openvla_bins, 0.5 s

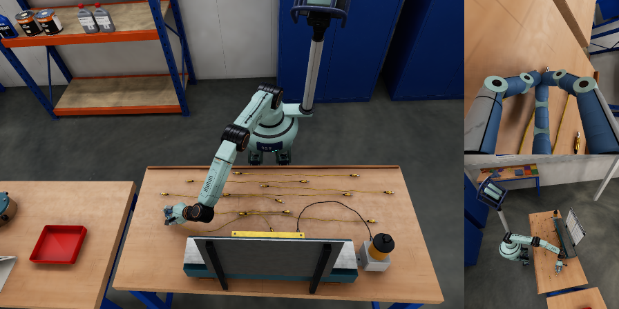R -302 276 1461, -71 13 69, 5 -97 23, 2, tips 0 -9 145, 7 4 144, -8 5 144. Base. Camera 1310, -10 -62 -78

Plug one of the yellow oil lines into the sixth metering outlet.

116 112 144 128 128 128 18 128 124 130 134 131 130 124 130 130 128 128 128
